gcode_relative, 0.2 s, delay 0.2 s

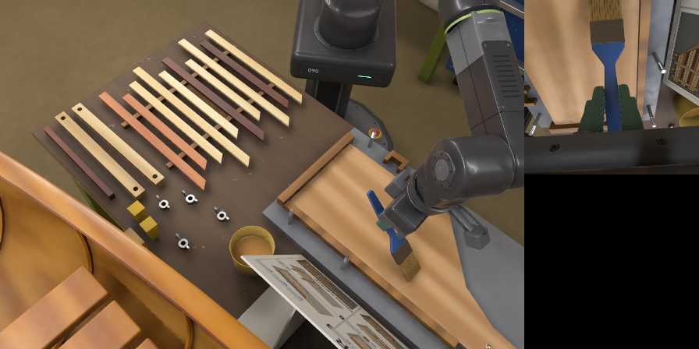R 657 76 134, -14 -19 -97, 81 -59 0, 15. Base. Camera 1040 -97 846, -52 -6 -85, -14 99 2

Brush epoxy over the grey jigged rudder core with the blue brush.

G91 G1 X-21.1 Y-28.2 Z-0.9 A0.0 B0.0 C0.0 S0.0
